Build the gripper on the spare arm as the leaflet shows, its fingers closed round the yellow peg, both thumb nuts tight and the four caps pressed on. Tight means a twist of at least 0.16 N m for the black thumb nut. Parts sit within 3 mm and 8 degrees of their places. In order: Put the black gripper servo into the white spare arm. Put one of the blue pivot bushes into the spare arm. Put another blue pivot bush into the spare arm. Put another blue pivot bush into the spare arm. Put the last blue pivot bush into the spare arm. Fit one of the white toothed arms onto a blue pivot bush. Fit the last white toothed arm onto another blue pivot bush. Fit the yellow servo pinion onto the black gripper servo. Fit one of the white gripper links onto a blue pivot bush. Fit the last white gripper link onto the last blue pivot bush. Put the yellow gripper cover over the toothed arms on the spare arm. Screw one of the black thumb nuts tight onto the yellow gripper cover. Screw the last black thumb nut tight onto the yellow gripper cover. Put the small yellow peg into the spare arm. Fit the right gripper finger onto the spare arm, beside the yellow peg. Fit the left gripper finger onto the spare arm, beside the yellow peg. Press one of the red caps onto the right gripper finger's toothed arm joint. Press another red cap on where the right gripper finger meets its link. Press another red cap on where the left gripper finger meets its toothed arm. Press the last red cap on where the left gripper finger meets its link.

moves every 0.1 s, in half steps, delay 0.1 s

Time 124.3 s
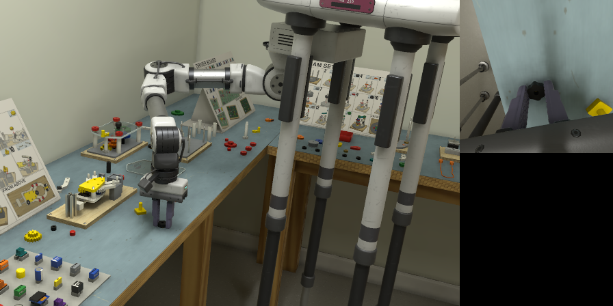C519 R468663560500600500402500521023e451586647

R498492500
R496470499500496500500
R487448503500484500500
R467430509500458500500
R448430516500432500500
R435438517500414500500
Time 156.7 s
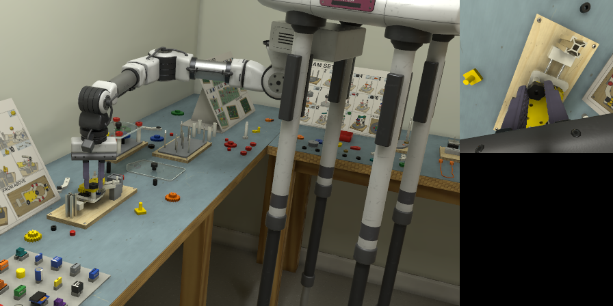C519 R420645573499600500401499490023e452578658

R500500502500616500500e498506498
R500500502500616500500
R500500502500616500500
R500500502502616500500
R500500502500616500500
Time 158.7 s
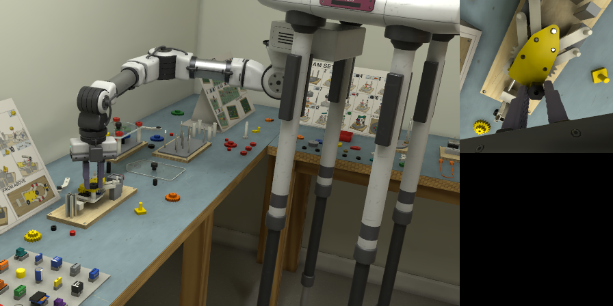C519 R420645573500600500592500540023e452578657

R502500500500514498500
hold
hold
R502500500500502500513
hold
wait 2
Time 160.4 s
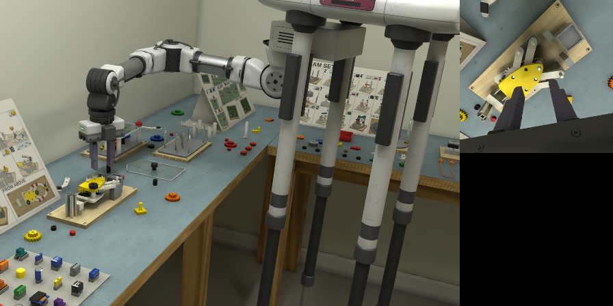C519 R423636594502600499561500579036e457574678

R519488623499398496500
R521492625499400496500
R521492625499400496500
R520494627499400496500
R518496626501398496500e568506584
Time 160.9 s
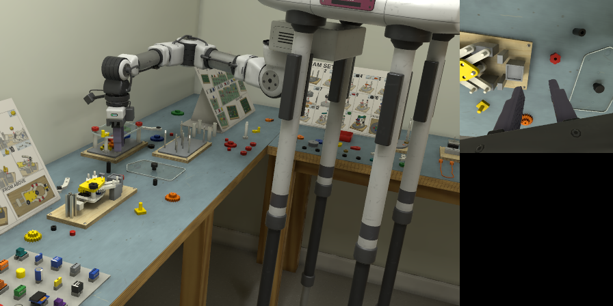C519 R428634626505600501478500598036e470573703

R518500626503398496500
R519502625503400496500
R518502626503400496500
R516506626503400496500
R516508626503398496500
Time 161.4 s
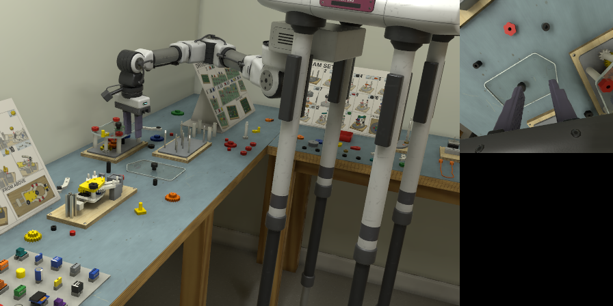C519 R432634658504600508411500546036e490574721

R517512624504398499500
R517514624504398501500
R515518624504400501500
R515526622504402501500
R514534617504404501500
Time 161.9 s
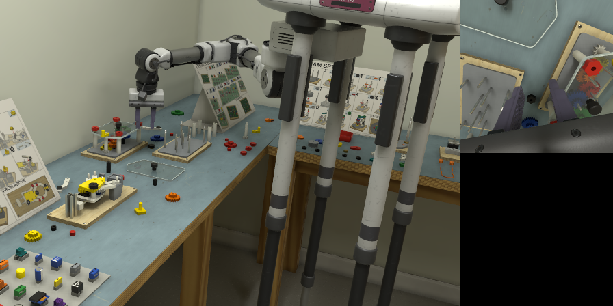C519 R436638689495599511408500461036e514574733

R513544603502416502500
R511550584502430502500
R507550553502454502500
R502544527502474500500
R500528508
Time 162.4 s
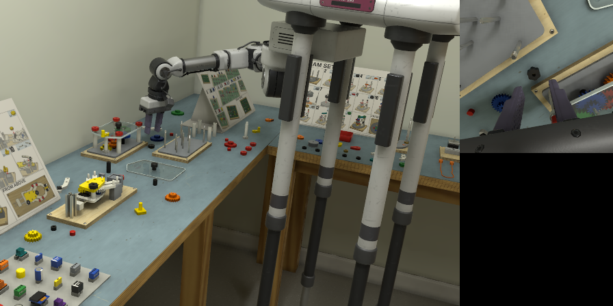C519 R439650707489599508439500420036e528580737

Re502512500
hold
R500500500500500500500
hold
hold
R500514500
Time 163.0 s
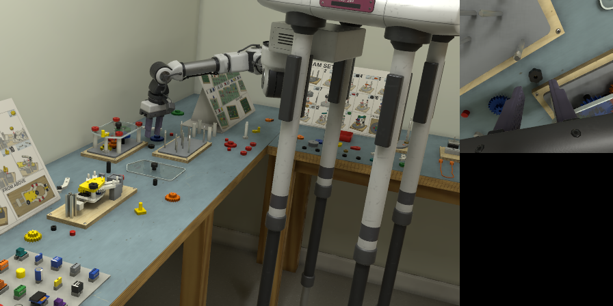C519 R438651708489599508440500420036e528581737

R500528502
R500538502
R498536502
R498532500
R500528500500498500500
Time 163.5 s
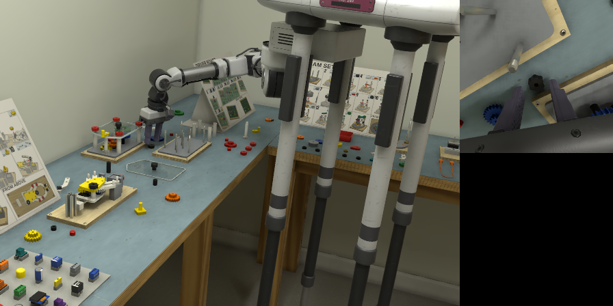C519 R438659708489599508440500420036e527585736

R500520500
R500512500
hold
hold
R500500500
hold
hold
R500500500500500500464
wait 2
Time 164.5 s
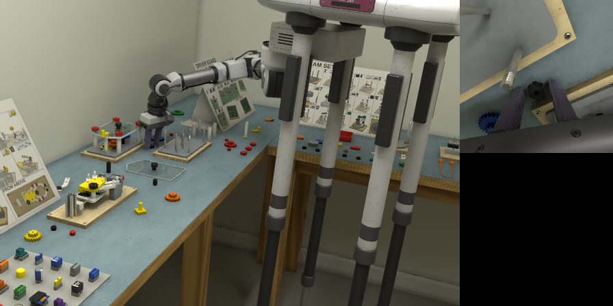C519 R438662708489599508441500419036e527586736

hold
hold
hold
R500488498
R499464496
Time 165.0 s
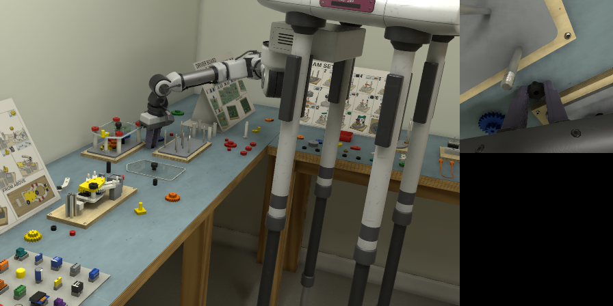C519 R438662708489599508441500419023e527586736

R497440477500492500500
R491426447500480500500
R488426414500468500500e462468494
R482434390500460500500
R479448375500454500500
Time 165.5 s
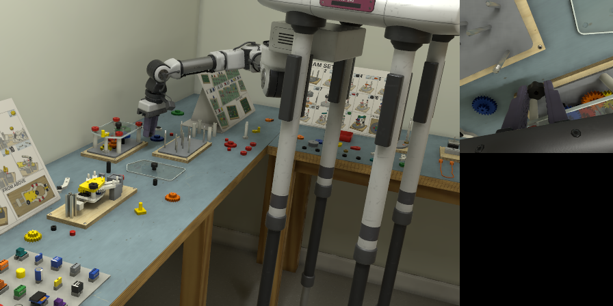C519 R436645693487599506458500409023e520578735

R479458369500450500500
R479466367500450500500
R479470365498450500500
R478476362498450500500e404498453
R478480361498450500500e401500444
